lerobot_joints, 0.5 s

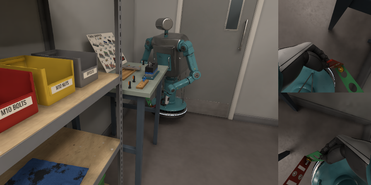R joints 11 29 -48 96 22 -59 134, 313 -103 395, 2 77 -64, 2 -64 -76, 0, tips 14 40 123, 23 48 125, 6 49 124. L joints 2 23 -30 93 30 -53 113, 316 117 392, 5 -84 -54, -4 -54 84, 0, tips 12 -39 124, 23 -50 125, 7 -53 125. Torso joints 105. Base. Camera 1688 1211 1210, -64 -67 -37, -73 68 3
{"right_j1.pos": 11.3, "right_j2.pos": 28.7, "right_j3.pos": -47.6, "right_j4.pos": 96.2, "right_j5.pos": 21.5, "right_j6.pos": -58.6, "right_j7.pos": 134.4, "right_grip.pos": 0, "right_thumb_x.pos": 14.5, "right_thumb_y.pos": 40.1, "right_thumb_z.pos": 123.3, "right_index_x.pos": 23.0, "right_index_y.pos": 48.1, "right_index_z.pos": 124.8, "right_middle_x.pos": 6.2, "right_middle_y.pos": 49.3, "right_middle_z.pos": 124.5, "left_j1.pos": 1.9, "left_j2.pos": 23.5, "left_j3.pos": -30.2, "left_j4.pos": 93.2, "left_j5.pos": 29.8, "left_j6.pos": -52.9, "left_j7.pos": 112.9, "left_grip.pos": 0, "left_thumb_x.pos": 12.4, "left_thumb_y.pos": -39.0, "left_thumb_z.pos": 123.8, "left_index_x.pos": 22.8, "left_index_y.pos": -49.9, "left_index_z.pos": 124.6, "left_middle_x.pos": 6.7, "left_middle_y.pos": -53.4, "left_middle_z.pos": 124.9, "t1.pos": 104.9, "forward.pos": 0.0, "left.pos": 0.0, "turn_left.pos": 0.0}

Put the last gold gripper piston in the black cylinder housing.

{"right_j1.pos": 9.2, "right_j2.pos": 25.9, "right_j3.pos": -44.6, "right_j4.pos": 92.2, "right_j5.pos": 23.5, "right_j6.pos": -59.1, "right_j7.pos": 129.8, "right_grip.pos": 0, "right_thumb_x.pos": 18.5, "right_thumb_y.pos": 73.3, "right_thumb_z.pos": 104.6, "right_index_x.pos": 18.3, "right_index_y.pos": 31.9, "right_index_z.pos": 116.8, "right_middle_x.pos": 4.7, "right_middle_y.pos": 36.5, "right_middle_z.pos": 117.6, "left_j1.pos": 1.4, "left_j2.pos": 21.3, "left_j3.pos": -28.9, "left_j4.pos": 89.1, "left_j5.pos": 31.7, "left_j6.pos": -54.0, "left_j7.pos": 109.7, "left_grip.pos": 0, "left_thumb_x.pos": 17.7, "left_thumb_y.pos": -73.2, "left_thumb_z.pos": 105.3, "left_index_x.pos": 18.7, "left_index_y.pos": -33.6, "left_index_z.pos": 115.7, "left_middle_x.pos": 5.3, "left_middle_y.pos": -38.5, "left_middle_z.pos": 117.1, "t1.pos": 156.3, "forward.pos": -0.1, "left.pos": 0.1, "turn_left.pos": 0.0}
